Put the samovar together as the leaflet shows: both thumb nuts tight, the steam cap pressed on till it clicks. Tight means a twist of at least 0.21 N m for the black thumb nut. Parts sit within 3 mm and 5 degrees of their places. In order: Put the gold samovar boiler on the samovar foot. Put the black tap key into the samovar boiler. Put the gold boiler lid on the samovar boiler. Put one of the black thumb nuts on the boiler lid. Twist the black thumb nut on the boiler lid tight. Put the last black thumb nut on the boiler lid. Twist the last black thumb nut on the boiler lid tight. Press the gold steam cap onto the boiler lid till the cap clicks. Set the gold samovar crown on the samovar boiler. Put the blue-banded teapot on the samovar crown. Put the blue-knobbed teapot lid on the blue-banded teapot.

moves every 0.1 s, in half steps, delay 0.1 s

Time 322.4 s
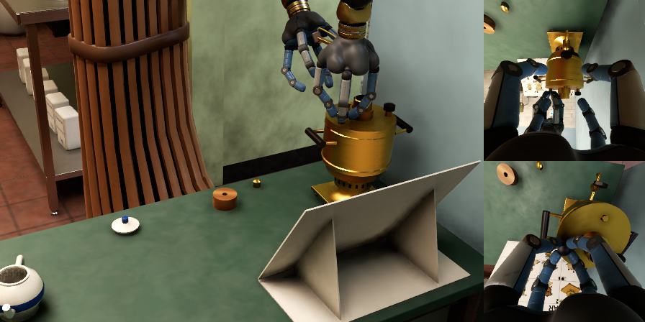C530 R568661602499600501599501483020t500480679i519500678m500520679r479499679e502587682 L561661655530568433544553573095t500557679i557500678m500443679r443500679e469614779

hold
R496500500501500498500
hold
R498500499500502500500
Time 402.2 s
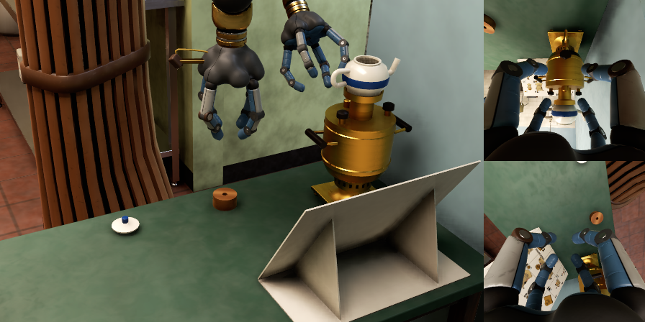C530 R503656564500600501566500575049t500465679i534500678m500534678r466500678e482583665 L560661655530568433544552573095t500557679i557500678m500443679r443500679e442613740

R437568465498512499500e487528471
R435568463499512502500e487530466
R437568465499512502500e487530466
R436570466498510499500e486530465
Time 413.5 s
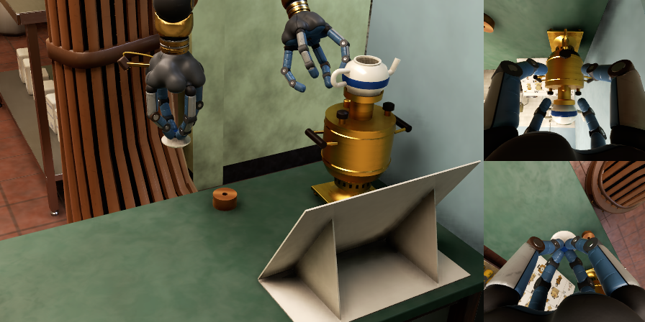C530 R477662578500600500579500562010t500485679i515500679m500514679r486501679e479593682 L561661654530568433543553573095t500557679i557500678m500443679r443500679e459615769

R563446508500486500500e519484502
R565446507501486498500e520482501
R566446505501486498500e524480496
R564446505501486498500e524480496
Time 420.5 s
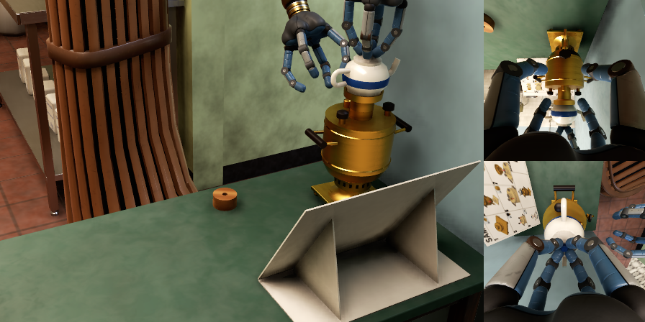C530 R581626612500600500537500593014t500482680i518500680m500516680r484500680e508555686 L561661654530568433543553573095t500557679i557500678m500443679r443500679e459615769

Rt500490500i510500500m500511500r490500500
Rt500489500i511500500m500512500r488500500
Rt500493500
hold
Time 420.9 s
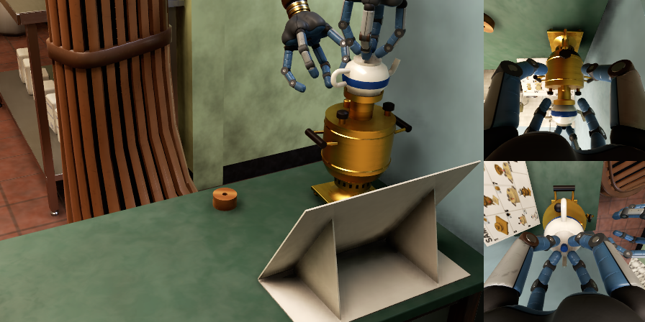C530 R581626612500600500537500593033t500473679i526500679m500525679r475500679e508555687 L561661654530568433543553573095t500557679i557500678m500443679r443500679e459615769

R496496498m500503500
R496482500t500494500i507500500m500507500r493500500
R496466500t500488500i512500500m500512500r488500500
R492458498t500484500i516500500m500516500r484500500
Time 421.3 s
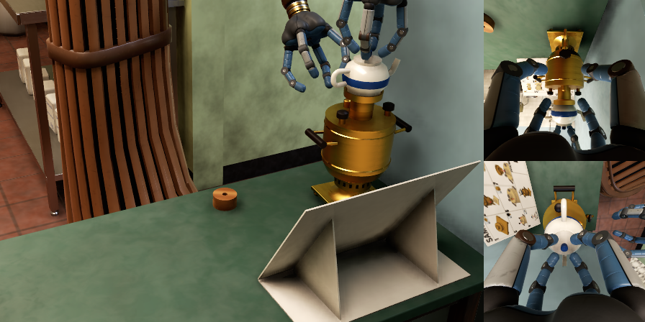C530 R581625612500600500537500593043t500468679i531500679m500531679r469500679e508555687 L561661654530568433543553573095t500557679i557500678m500443679r443500679e459615769

R488458497500498500500t500486499i514500500m500514500r485500500e508480502
R487460496e508480502
R488462497t500497500e506484501
R491476496m500502500e505490498
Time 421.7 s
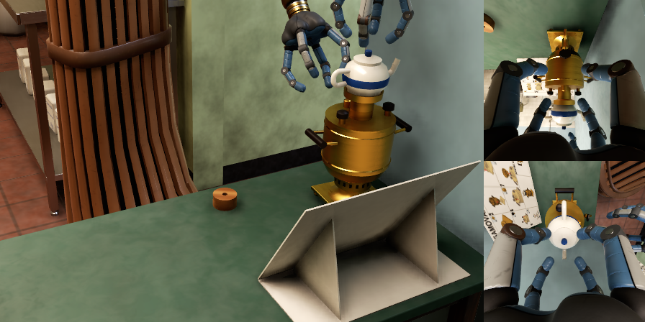C530 R579616611500600500536500593077t500451678i548500679m500548679r452500679e509551688 L561661654530568433543553573095t500557679i557500678m500443679r443500679e459615769

hold
hold
hold
R481496493t500497500i503500500m500503500r497500500 L496496503t500503500i503500500m500497500r497500500
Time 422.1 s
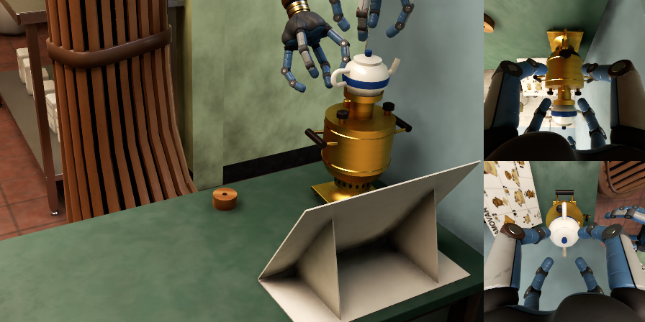C530 R578613611500600500536500593080t500450679i549500679m500550679r450500679e509550689 L561661654530568433543553573095t500557679i557500678m500443679r443500679e459615769

R461496483t500492500i509500500m500509500r492500500 L494492508t500507500i508500500m500492500r492500500
R441498471t500487500i514500500m500513500r487500500 L490488511t500507500
R426498464t500489500i512500500m500512500r488500500e491518500 L489488513
R422498464t500493500e493514501 L489490513
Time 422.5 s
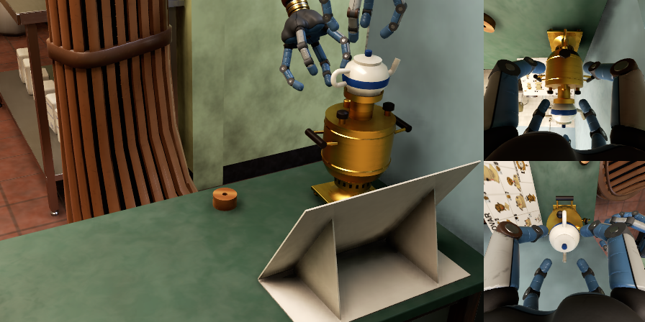C530 R571613607500600500536500593096t500442679i557500679m500558679r443500679e508553690 L560660656530568433543553573107t500563679i563500678m500437679r437500679e458615770

R424496468e494516499 L491488514
R424498465499502502500e493520497 L491488514
R422504464499506502500e493520492 L491488514
R421510466502508501500e491522491 L491488514
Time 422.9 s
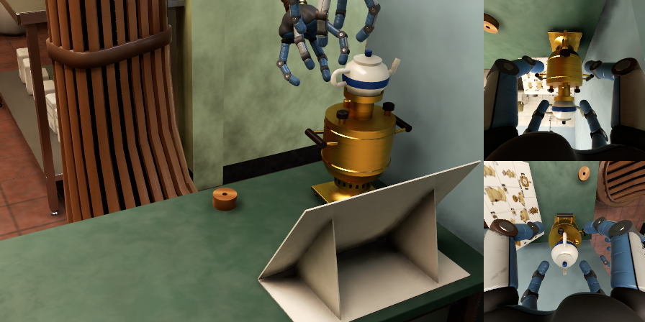C530 R555613600500600500536500593109t500435679i564500679m500565679r435500679e506557691 L559657659530568433543553573110t500565679i565500678m500435679r435500679e456614772

R420516468502508501500e489524490 L490488515
R420516468499510502500e489524490 L490488515
R424512470499510502500e492522489 L491488514
R424514470499510502500e494522486 L491488514
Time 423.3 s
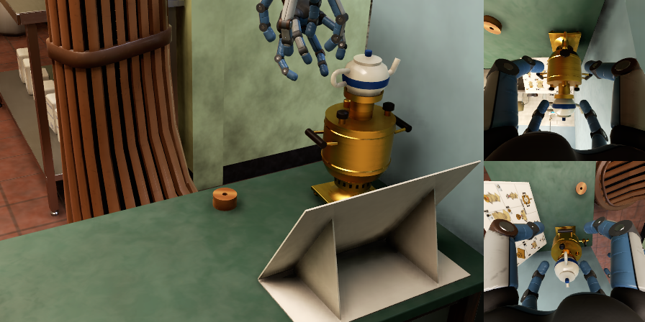C530 R538616593501600500542500591110t500435679i564500679m500565679r435500679e503562689 L557655662530568433543553573110t500565679i565500678m500435679r435500679e453612774

R424514470500510500500e494520484 L491488514
R422514469502510501500e494520479 L489488513
R420514468501510503500e495520478 L489486513
R418516467499510502500e496520476 L491486514
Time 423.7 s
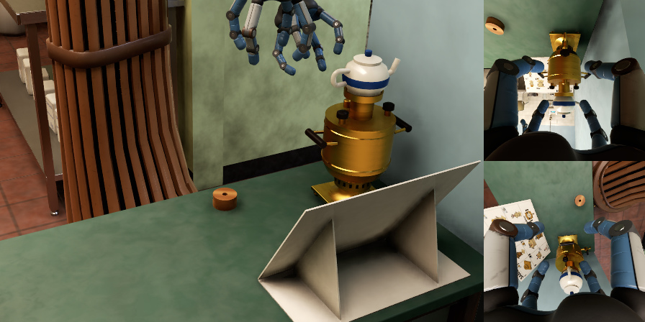C530 R521619586501600500549499587110t500435679i564500679m500565679r435500679e501566686 L556653665530568433543553573110t500565679i565500678m500435679r435500679e451611776

R420516468500510500500 L491486514
R422516469500510500500 L490486515
R422514469499510502500 L490488515
R422514469499510502500e496516467 L491488514
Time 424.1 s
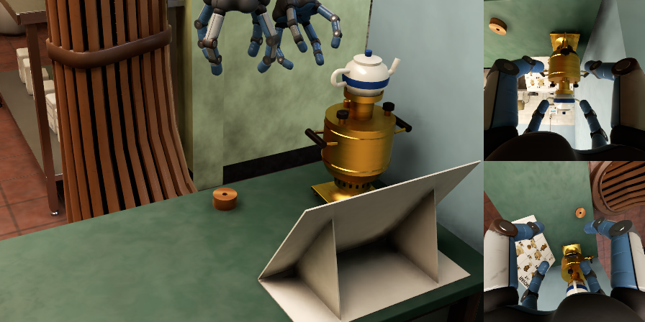C530 R504623579501600500556500583110t500435679i564500679m500565679r435500679e500571681 L554650669530568433543553573110t500565679i565500678m500435679r435500679e449609778

R423514467500510500500e498514463 L489486513
R422516469500510500500e497516461 L489488514
R424516470500510500500 L491488514
R439512475500508500500 L493490510
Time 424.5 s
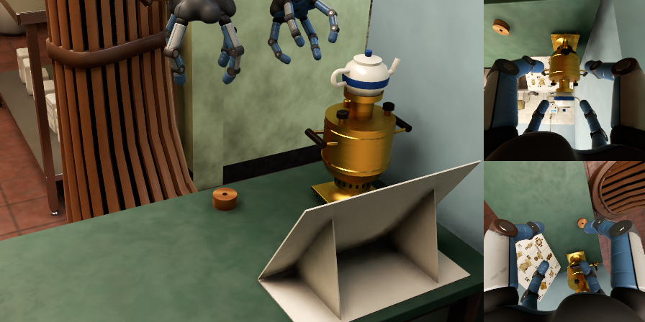C530 R488626572500600500562500579110t500435679i564500679m500565679r435500679e499575673 L552647672530568433543553573110t500565679i565500678m500435679r435500679e446608780

R455508483499506502500 L494494508
R476504490 L496496505
hold
hold
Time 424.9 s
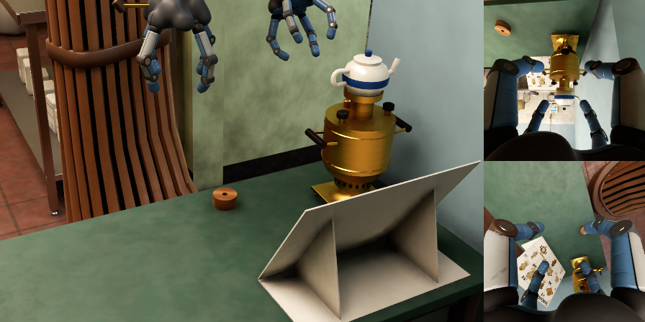C530 R478628568500600500565500576110t500435679i564500679m500565679r435500679e498578668 L552646673530568433543553573110t500565679i565500678m500435679r435500679e445607781

hold
hold
hold
hold
hold
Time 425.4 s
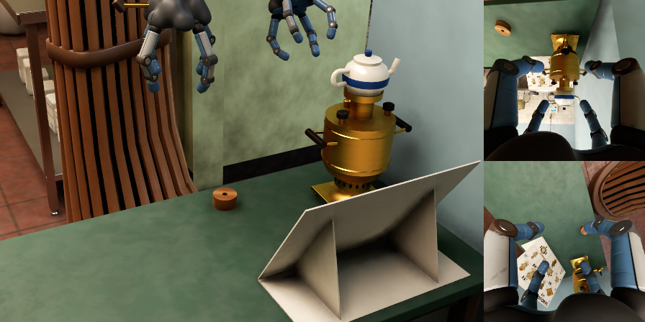C530 R478628568500600500565500576110t500435679i564500679m500565679r435500679e497578668 L552646673530568433543553573110t500565679i565500678m500435679r435500679e445607781

hold
hold
hold
L496498500
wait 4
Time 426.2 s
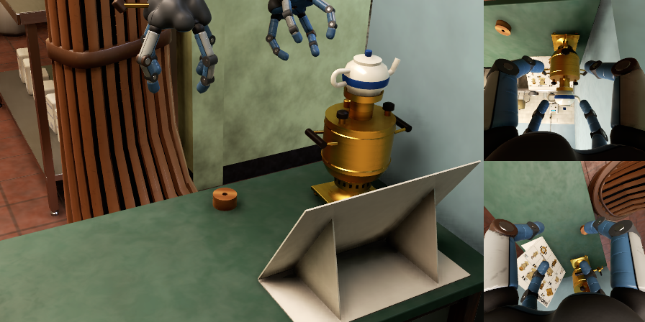C530 R478628568500600500565500576110t500435679i564500679m500565679r435500679e497578668 L551646673530568433543553573110t500565679i565500678m500435679r435500679e445607781

hold
hold
hold
hold
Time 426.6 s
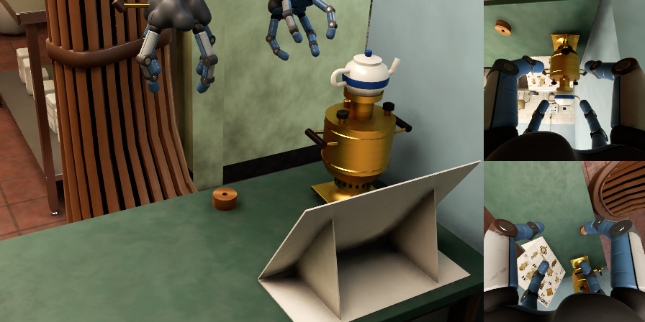C530 R478628568500600500565500576110t500435679i564500679m500565679r435500679e497578668 L551646673530568433543553573110t500565679i565500678m500435679r435500679e445607781

hold
hold
hold
hold
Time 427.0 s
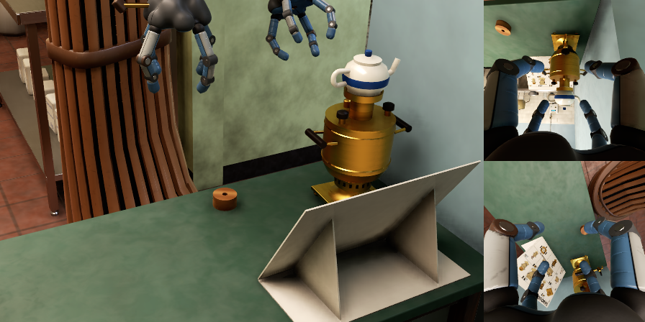C530 R478628568500600500565500576110t500435679i564500679m500565679r435500679e497578668 L551646673530568433543553573110t500565679i565500678m500435679r435500679e445607781

done
